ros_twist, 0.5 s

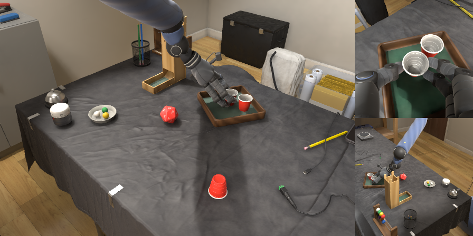R 1062 -522 39, 45 -53 -72, -77 -64 0, 41, tips 0 -31 177, 15 35 178, -15 31 178. Camera 275 -1026 623, 58 56 -60, 69 -72 -1

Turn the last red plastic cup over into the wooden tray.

twist: {linear: {x: -0.073, y: -0.002, z: 0.108}, angular: {x: 0.32, y: 0.23, z: -0.18}}
gripper: {position: 0.058}
thumb: {thumb_x: 0.000, thumb_y: -0.014, thumb_z: -0.002}
index: {index_x: 0.000, index_y: 0.005, index_z: 0.000}
middle: {middle_x: 0.000, middle_y: 0.011, middle_z: 0.000}
